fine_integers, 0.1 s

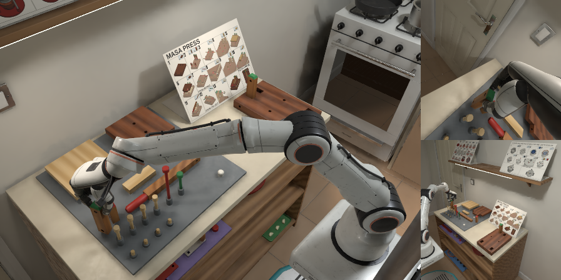R 639 533 144, 0 0 -100, 93 38 0, 15, tips 22 40 176, 21 91 178, 9 62 90, -14 59 80, -31 59 73. Base. Camera -51 762 1070, 50 -50 -71, -70 -71 1
63930,53295,14420,17546,26056,50,1547,2153,3982,17611,2146,9071,17789,945,6247,8983,-1429,5922,8038,-3084,5911,7284,0,0,0

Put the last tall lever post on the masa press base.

63970,53337,18078,17542,26058,43,110,2417,6433,16883,2487,6675,17005,945,6397,8851,-1465,5987,8032,-3010,5869,7303,-6,0,0
